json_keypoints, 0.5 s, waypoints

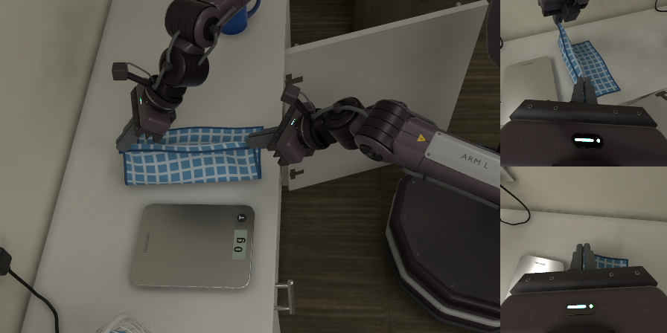R 707 -474 853, 64 -28 -71, -49 -87 -10, 2. L 528 -304 853, 40 -73 -56, -91 -41 -11, 2. Camera 898 213 1734, -31 -45 -84, -75 66 -8
{"right": {"points": [629.6, -440.7, 938.3, 712.2, -464.4, 853.8, 701.2, -483.9, 851.5]}, "left": {"points": [480.0, -216.1, 920.2, 517.4, -308.3, 852.2, 537.6, -299.1, 854.6]}}

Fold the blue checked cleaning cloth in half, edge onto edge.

{"right": {"points": [578.3, -494.9, 879.9, 666.0, -522.6, 801.7, 649.6, -540.8, 794.0]}, "left": {"points": [434.0, -268.3, 862.1, 469.6, -361.2, 793.8, 492.9, -354.5, 801.5]}}
